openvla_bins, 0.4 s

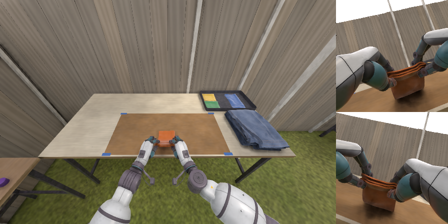R 27 210 721, -40 0 92, 0 -100 0, 4, tips 22 50 154, 30 73 156, 6 75 154. L -73 208 721, 38 0 92, 1 100 0, 3, tips 21 -49 154, 30 -72 156, 6 -72 155. Base. Head 0 42. Camera 1550, 0 -74 -67

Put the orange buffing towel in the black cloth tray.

128 122 127 126 128 128 0 128 128 128 128 128 128 128 128 128 128 122 127 126 128 128 0 128 128 128 128 128 128 128 128 128 128 128 128 128 128
